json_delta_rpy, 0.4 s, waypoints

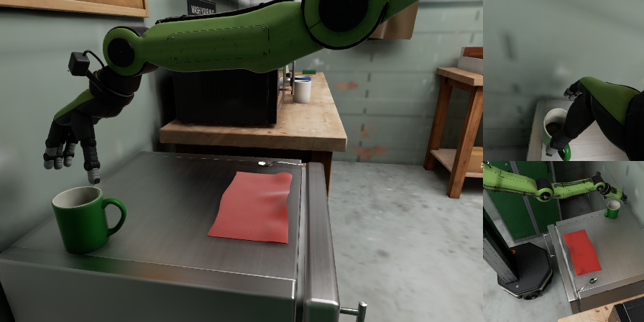R 756 -142 149, 11 28 -95, 93 -37 0, 96, tips 15 -12 123, 21 106 124, 4 106 125, -13 107 122. Camera 389 282 354, 18 -91 -37, -98 -19 -2

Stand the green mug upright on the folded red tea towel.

{"arm": {"position": {"x": 6.1, "y": -1.0, "z": 0.8}, "rotation": {"roll": -0.3, "pitch": -0.1, "yaw": 0.3}, "thumb": {"thumb_x": 0.3, "thumb_y": 0.3, "thumb_z": 0.1}, "index": {"index_x": -0.1, "index_y": -0.3, "index_z": -0.4}, "middle": {"middle_x": 0.1, "middle_y": 0.4, "middle_z": 0.1}, "ring": {"ring_x": -0.1, "ring_y": 0.2, "ring_z": 0.0}}}
